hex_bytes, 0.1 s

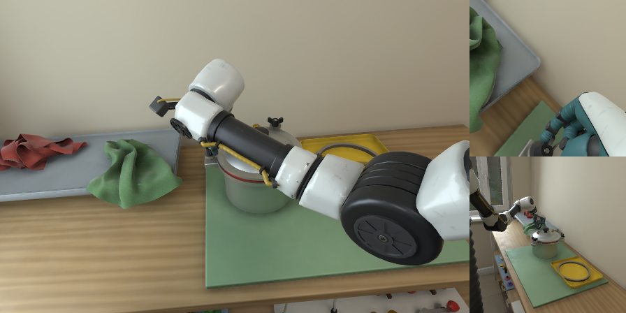R -82 388 527, 0 100 0, -29 0 96, 8, tips 2 30 123, 18 63 125, 7 44 71, -10 41 63, -21 40 57. Base. Camera 1321, -3 62 78, 100 5 0

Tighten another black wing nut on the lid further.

8008008007FC7FF881EA48017F17FF80180F80A800800800800800800800800800800800800
